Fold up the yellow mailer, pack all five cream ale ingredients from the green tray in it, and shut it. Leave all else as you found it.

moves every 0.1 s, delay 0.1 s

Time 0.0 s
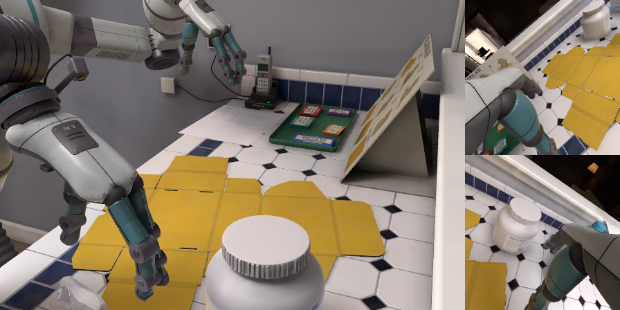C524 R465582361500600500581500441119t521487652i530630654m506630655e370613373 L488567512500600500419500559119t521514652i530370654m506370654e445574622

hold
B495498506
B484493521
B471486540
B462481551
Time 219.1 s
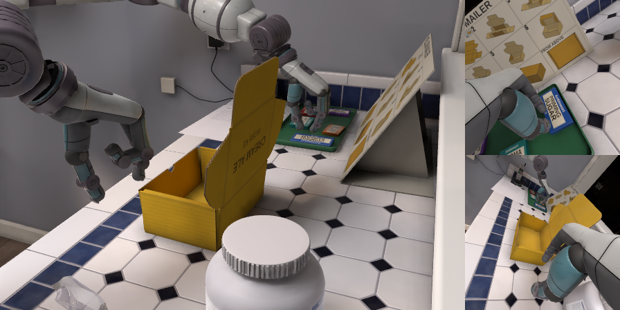C524 R459578401506600506571492570031t521522654i522593654m509554593e336545340 L551605536500600500408500538005t521460653i524424655m509446593e439523614

hold
hold
hold
L500500500
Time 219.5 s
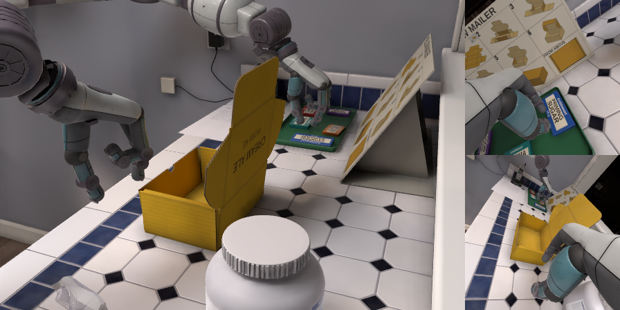C524 R459578401506600506571492570031t521522654i522593654m509554593e336545340 L551604536500600500408500539005t521460653i524424655m509446593e439523615

L502499493
L507499480e510496485
L508500477
L506500487
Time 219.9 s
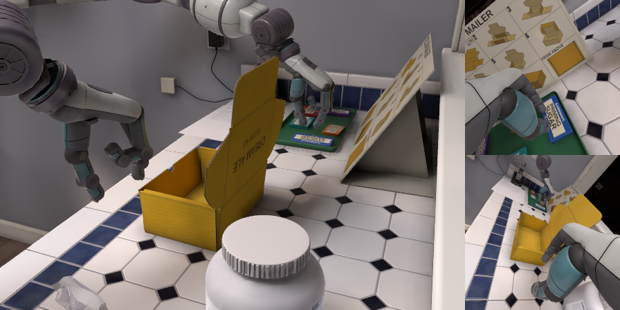C524 R459578400506600506571492570031t521522654i522593654m509554593e336545340 L554603529500600500408500539005t521460653i524424655m509446593e442522610

hold
hold
hold
L499500500
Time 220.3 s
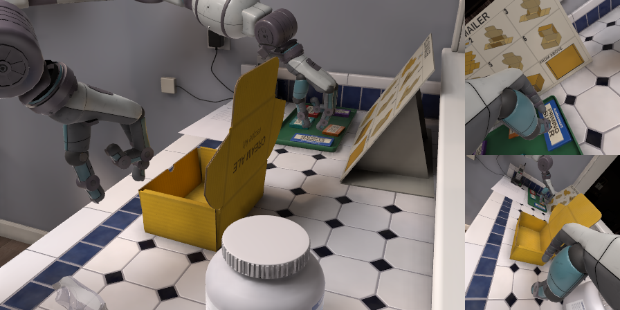C524 R459578401506600506571492570031t521522654i522593654m509554593e336545340 L554603530500600500408500539005t521460653i524424655m509446593e442522609

L500501499
L500505500
L501508501
L500510502
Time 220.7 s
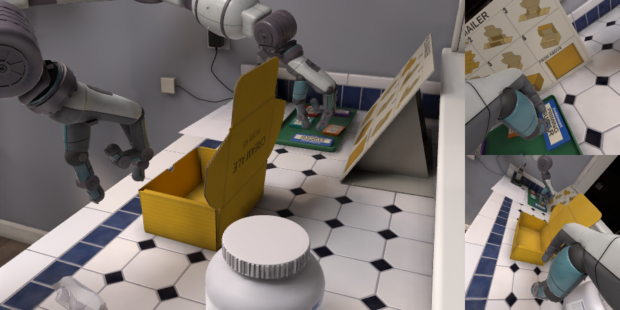C524 R459578400506600506571492570031t521522654i522593654m509554593e336546340 L554606530500600500408500539005t521460653i524424655m509446593e442523609

L500509502
L500508501
L501506500
L501506499
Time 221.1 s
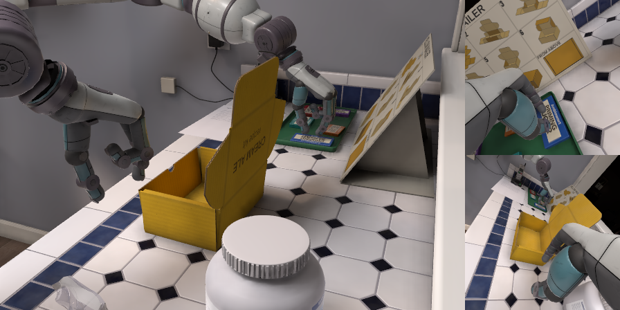C524 R459578400506600506571492570031t521522654i522593654m509554593e336545340 L554609530500600500408500539005t521460653i524424655m509446593e443524609

L500506500
L498504504
L496501508
L495501511
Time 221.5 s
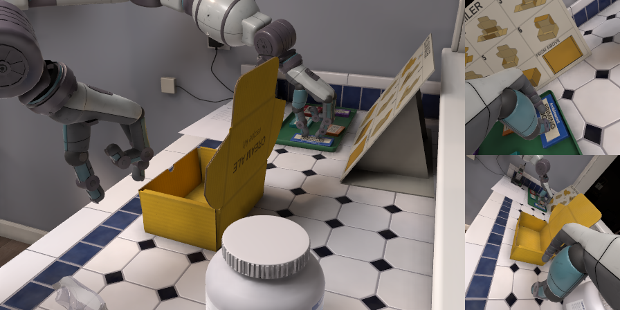C524 R459578400506600506571492570031t521522654i522593654m509554593e336545340 L553610531500600500408500539005t521460653i524424655m509446593e442525610

L496501511
L496501510
L496500509
L498495506
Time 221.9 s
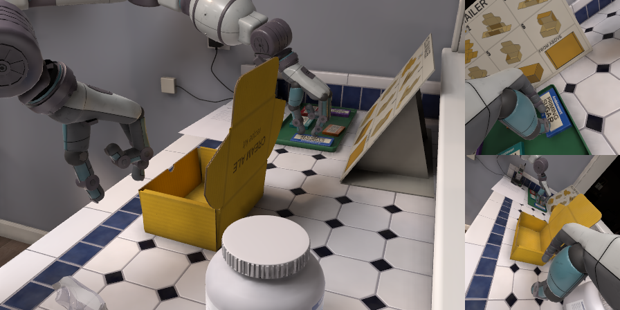C524 R459578400506600506571491570031t521522654i522593654m509554593e336546340 L552610536500600500408500539005t521460653i524424655m509446593e440525613

L500488503e499493502
L500484499
L500485499
L500491499
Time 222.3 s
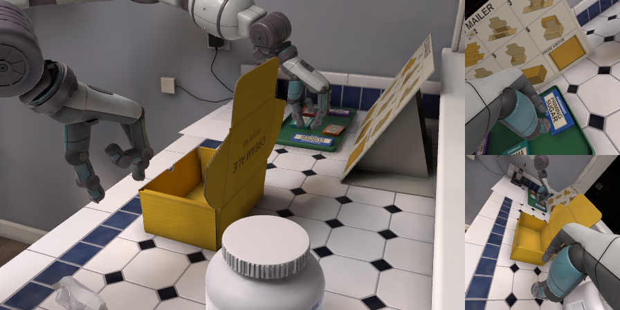C524 R459578400506600506571492570031t521522654i522593654m509554593e336546340 L551604536500600500408500539005t521460653i524424655m509446593e439522614

hold
L500500500
hold
L501499498
L505500486
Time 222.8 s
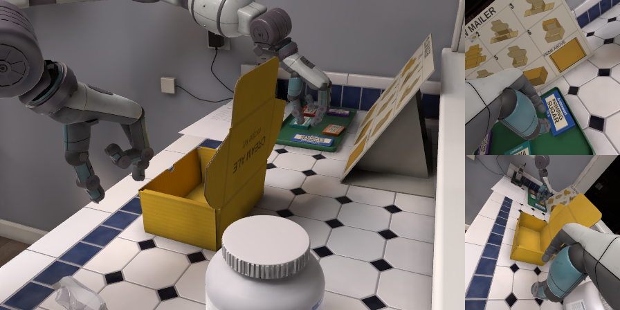C524 R459578401506600506571492570031t521522654i522593654m509554593e336546340 L551604536500600500408500539005t521460653i524424655m509446593e439522614

L509500475
L508501480
L504501492
hold
